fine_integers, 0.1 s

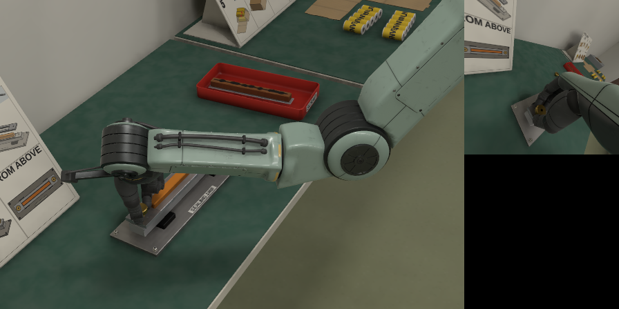R 540 405 922, 0 0 -100, 75 -66 1, 19, tips 20 37 149, 31 75 150, 8 76 149, -13 51 68. Camera -263 871 1737, 60 -52 -61, -68 -74 -4
53991,40471,92219,28613,12861,33,1945,1964,3670,14854,3074,7500,15023,759,7550,14950,-1341,5124,6772

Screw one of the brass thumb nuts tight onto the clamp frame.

53918,40513,92190,28663,12760,31,531,1959,3774,14854,3073,7398,15023,759,7455,14951,-1340,5133,6774
